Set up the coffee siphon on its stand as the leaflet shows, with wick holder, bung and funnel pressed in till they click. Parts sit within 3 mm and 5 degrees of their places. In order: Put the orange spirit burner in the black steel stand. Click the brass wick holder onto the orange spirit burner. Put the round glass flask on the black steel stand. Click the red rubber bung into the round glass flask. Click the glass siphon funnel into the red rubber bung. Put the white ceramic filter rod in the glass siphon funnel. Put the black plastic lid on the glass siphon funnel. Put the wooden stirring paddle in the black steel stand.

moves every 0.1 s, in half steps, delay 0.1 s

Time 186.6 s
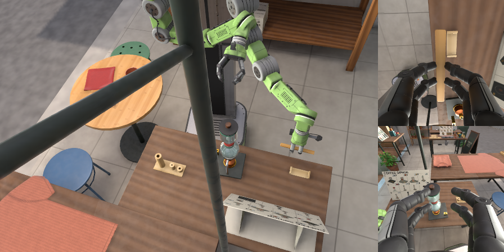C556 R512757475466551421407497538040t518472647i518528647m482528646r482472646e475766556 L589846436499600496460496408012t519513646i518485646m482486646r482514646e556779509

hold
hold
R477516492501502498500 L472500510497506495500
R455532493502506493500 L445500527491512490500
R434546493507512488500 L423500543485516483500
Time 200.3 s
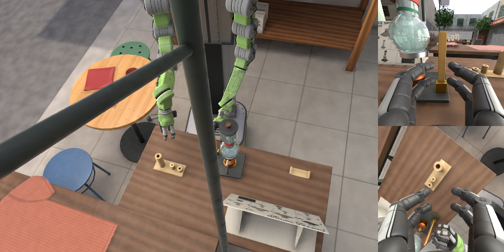C556 R434823453489598481467514593040t518472647i518528647m482528646r482472646e438786539 L494861462474501403403501526025t519521647i518480647m482479647r482521647e541806569

L512470584494516500500
L512466584492520502500t500502500i500497500m500498500r500502500
L516466585493520504500t500508500i500492500m500492500r500508500
L515468581495516503500t500513500i500487500m500487500r500513500
L511474565497512503500t500516500i500484500m500483500r500517500
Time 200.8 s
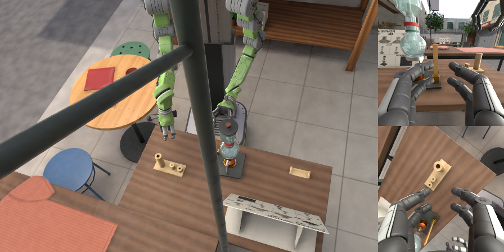C556 R434823453489598481467514593040t518472647i518528647m482528646r482472646e438786539 L498853484461497408408502539031t519524647i518477647m482477647r482523647e554800585

L508482547t500517500i500482500m500482500r500518500
L505490526t500514500i500485500m500485500r500515500
Lr500509499
hold
hold
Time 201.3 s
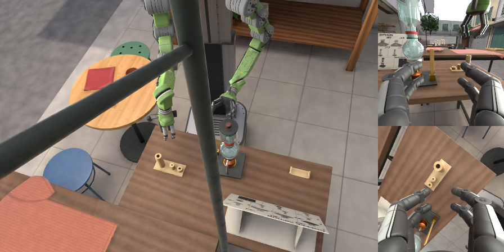C556 R434823453489598481467514593040t518472647i518528647m482528646r482472646e438786539 L500849494456495410410501544077t519547647i518454647m482454647r482546647e564796588

hold
hold
hold
hold
hold
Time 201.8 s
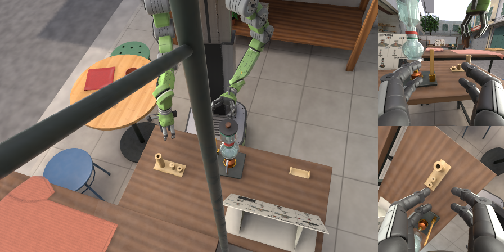C556 R434823453489598481467514593040t518472647i518528647m482528646r482472646e438786539 L500849494456495410410501544079t519548647i518453647m482453647r482547646e564796588

hold
hold
hold
hold
hold
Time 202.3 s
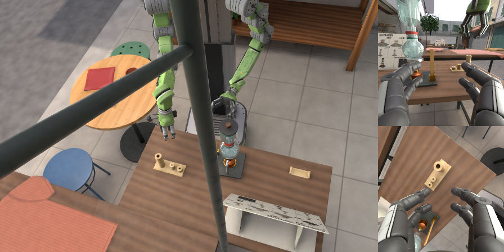C556 R434823453489598481467514593040t518472647i518528647m482528646r482472646e438786539 L500849494456495410410501544079t519548647i518453647m482453647r482547646e564796588

done
